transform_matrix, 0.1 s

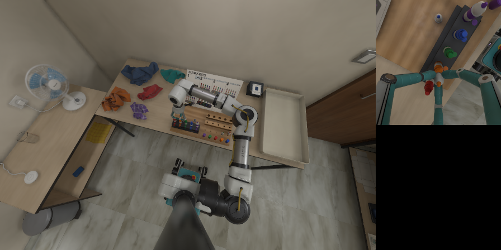R 469 186 139, 0 0 -100, -100 -3 0, 13, tips 0 -12 199, 11 7 199, -12 7 199. Base. Camera 116 14 998, 34 11 -93, 29 -96 0
matrix: 0.030 -1.000 0.002 0.469 -1.000 -0.030 0.004 0.186 -0.004 -0.002 -1.000 0.139; gripper: 0.013; thumb: 0.000 -0.012 0.199; index: 0.011 0.007 0.199; middle: -0.012 0.007 0.199
base: 0.000 0.000 0.000

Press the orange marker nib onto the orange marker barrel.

matrix: 0.030 -1.000 0.003 0.469 -1.000 -0.030 0.003 0.186 -0.003 -0.003 -1.000 0.128; gripper: 0.000; thumb: 0.000 -0.004 0.197; index: 0.000 0.002 0.195; middle: 0.000 0.000 0.194
